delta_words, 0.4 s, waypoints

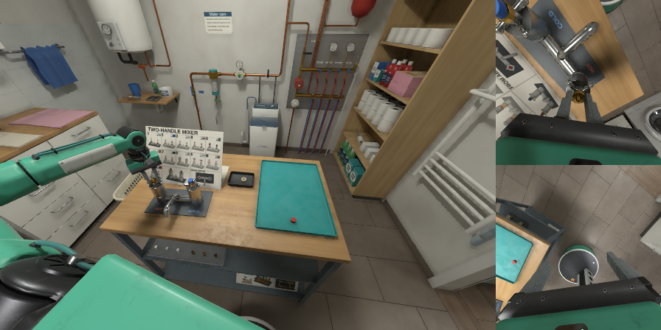R 522 347 114, 0 100 0, 57 0 -82, 110. L -415 515 510, -1 100 0, -79 -1 -61, 25. Base. Camera 1489, 0 65 76, 100 0 0

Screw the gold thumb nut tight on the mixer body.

R right 0 L down 1 cw 12 close 6 B500500500
